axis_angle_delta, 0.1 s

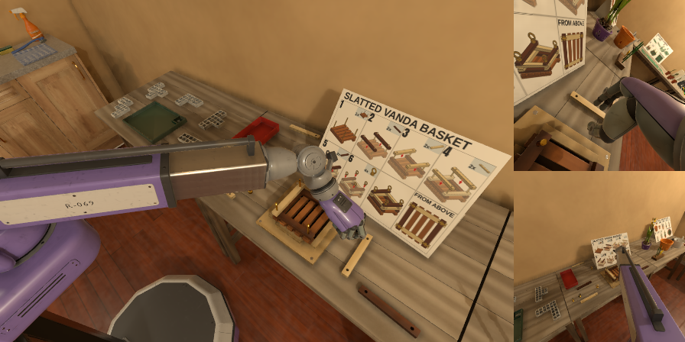R 500 -552 862, 0 1 -100, -17 -99 0, 32, tips 15 24 122, 24 71 123, 6 71 123, -8 31 78, -18 32 70. Base. Camera 129 -619 1485, 51 45 -73, 53 -83 -14

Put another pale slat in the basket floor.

position: -0.7 -3.6 -0.6; rotation: -0.67 -0.23 0.70 0.8; gripper: 3.2; thumb: 0.0 0.0 0.0; ring: 0.0 0.0 0.0; little: 0.0 0.0 0.0
base: 0.0 0.0 0.0
